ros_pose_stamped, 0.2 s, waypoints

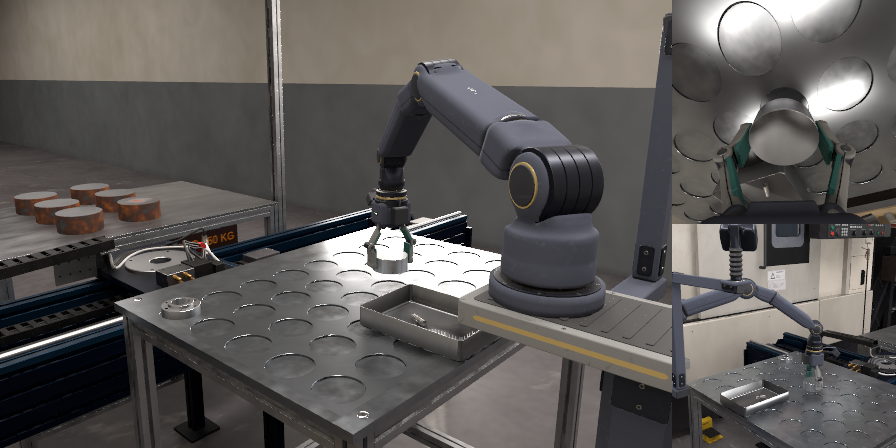R 586 -299 58, 0 0 -100, -38 -93 0, 75. Camera -172 654 456, 67 -70 -25, -72 -69 -1
pose: {position: {x: 0.5863, y: -0.2994, z: 0.0585}, orientation: {x: -0.981, y: 0.192, z: 0.002, w: 0.001}}
gripper: {position: 0.0753}

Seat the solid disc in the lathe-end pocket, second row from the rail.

pose: {position: {x: 0.5910, y: -0.2840, z: 0.0665}, orientation: {x: -0.983, y: 0.184, z: 0.002, w: 0.001}}
gripper: {position: 0.0658}
